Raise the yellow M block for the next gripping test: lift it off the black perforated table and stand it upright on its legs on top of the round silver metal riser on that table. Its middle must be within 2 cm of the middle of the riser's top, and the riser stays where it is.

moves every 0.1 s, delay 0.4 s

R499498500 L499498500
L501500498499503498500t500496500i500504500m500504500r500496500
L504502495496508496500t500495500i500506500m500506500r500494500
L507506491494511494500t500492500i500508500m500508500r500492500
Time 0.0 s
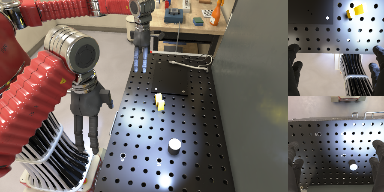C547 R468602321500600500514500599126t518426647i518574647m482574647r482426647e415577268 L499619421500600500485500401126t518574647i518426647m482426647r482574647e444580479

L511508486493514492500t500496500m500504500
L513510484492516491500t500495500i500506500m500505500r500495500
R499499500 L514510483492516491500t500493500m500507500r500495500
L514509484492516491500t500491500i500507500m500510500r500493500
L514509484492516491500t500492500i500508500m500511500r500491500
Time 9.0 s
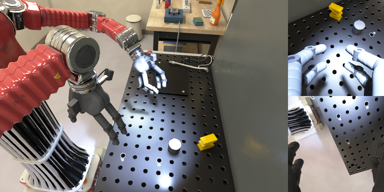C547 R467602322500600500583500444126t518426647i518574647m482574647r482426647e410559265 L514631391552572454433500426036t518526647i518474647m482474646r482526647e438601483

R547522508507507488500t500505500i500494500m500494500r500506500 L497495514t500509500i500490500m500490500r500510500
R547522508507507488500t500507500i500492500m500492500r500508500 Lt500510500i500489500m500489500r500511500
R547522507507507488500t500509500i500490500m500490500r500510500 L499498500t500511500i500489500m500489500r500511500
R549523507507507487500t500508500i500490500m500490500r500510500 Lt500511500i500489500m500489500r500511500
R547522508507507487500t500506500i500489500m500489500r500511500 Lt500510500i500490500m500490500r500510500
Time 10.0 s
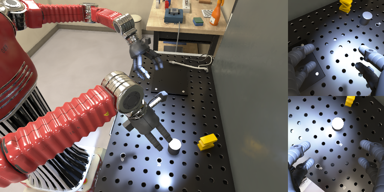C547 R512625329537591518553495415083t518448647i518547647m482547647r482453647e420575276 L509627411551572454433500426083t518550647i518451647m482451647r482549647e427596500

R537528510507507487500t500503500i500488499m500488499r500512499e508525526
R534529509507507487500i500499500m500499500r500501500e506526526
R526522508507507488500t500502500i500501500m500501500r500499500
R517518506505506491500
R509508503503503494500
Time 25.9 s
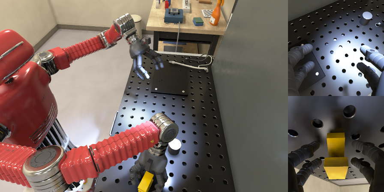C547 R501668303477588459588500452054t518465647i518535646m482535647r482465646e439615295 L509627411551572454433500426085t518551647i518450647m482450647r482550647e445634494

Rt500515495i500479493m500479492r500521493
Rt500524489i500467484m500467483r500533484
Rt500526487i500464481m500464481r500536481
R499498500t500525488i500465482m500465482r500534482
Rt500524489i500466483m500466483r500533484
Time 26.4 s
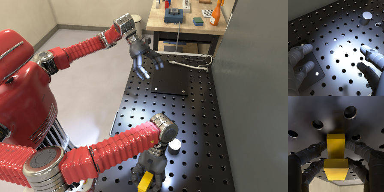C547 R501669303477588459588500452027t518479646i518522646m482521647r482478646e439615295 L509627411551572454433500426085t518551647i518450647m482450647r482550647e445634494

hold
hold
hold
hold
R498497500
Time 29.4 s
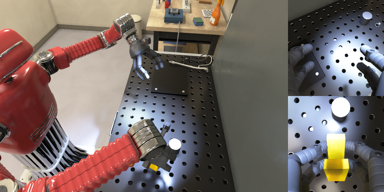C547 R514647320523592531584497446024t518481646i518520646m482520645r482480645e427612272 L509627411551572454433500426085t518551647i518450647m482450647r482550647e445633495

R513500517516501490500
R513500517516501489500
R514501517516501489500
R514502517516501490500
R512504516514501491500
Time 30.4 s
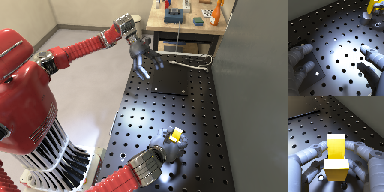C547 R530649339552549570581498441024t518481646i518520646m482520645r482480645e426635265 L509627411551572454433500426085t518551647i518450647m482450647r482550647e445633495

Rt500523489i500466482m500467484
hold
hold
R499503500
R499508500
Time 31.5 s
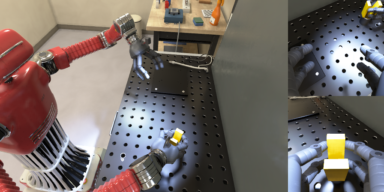C547 R531655340553546571581498441024t518481646i518520646m482520645r482480645e426639265 L509627411551572454433500426085t518551647i518450647m482450647r482550647e445633495

Rt500503499i500496499m500496499r500504499
Rt500499500i500501500m500501500r500500501
Rr500499500
Rt500499500
Ri500500499m500500499
Rt500496500i500503500m500503500r500497500
Rt500494500i500505500m500505500r500495500
Rm500505501r500494501
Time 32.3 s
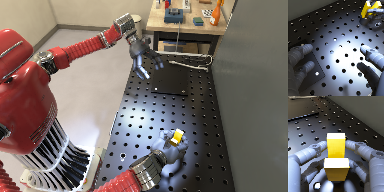C547 R531655340553546571581498441028t519479646i518523646m482522646r482478646e426639265 L509627411551572454433500426085t518551647i518450647m482450647r482550647e445633495

Ri500503501r500497501
R498496498t500497501i500503501m500504501r500497501
R494490493t500495500i500506500m500506500r500495500
R489481486t500497500i500503500m500503500r500497500
R485472480t500495500i500505500m500505500r500495500
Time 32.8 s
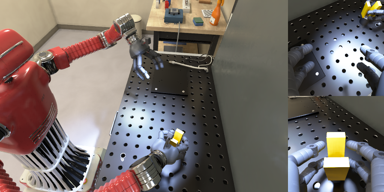C547 R531656340553546571581498441038t519473646i518527646m482526646r482474646e426639265 L509627411551572454433500426085t518551647i518450647m482450647r482550647e445633495

R481468476t500498500i500502500m500502500r500497500
R479466474t500495500i500505500m500505500r500495500e481485481
R479468476t500493500i500507500m500507500r500492500e482485484
R481472479t500491500i500509500m500509500r500491500
R486479485
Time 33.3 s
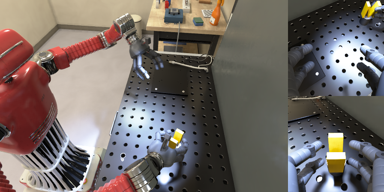C547 R528649335553546571581498441048t519468646i518532646m482532647r482469647e422637261 L509627411551572454433500426085t518551647i518450647m482450647r482550647e445633495

R493490493t500497500
R498496499
hold
hold
hold
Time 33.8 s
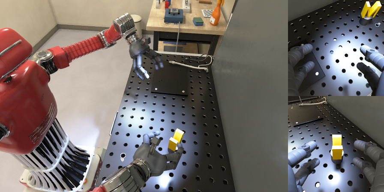C547 R518634323553546571581498441068t519458646i518541647m482541647r482459647e413631253 L509627411551572454433500426085t518551647i518450647m482450647r482550647e445633495

hold
hold
hold
hold
hold
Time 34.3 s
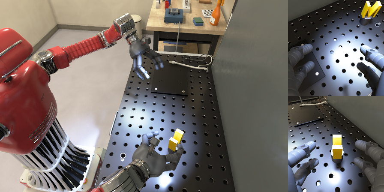C547 R517634323553546571581498441070t519457646i518543646m482543647r482458647e413630252 L509627411551572454433500426085t518551647i518450647m482450647r482550647e445633495

hold
hold
hold
hold
hold
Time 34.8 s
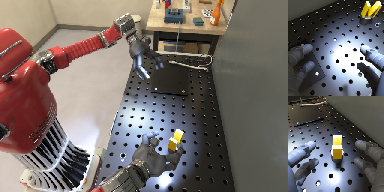C547 R517634323553546571581498441070t519457646i518543646m482543647r482458647e413630253 L509627411551572454433500426085t518551647i518450647m482450647r482550647e445633495

done
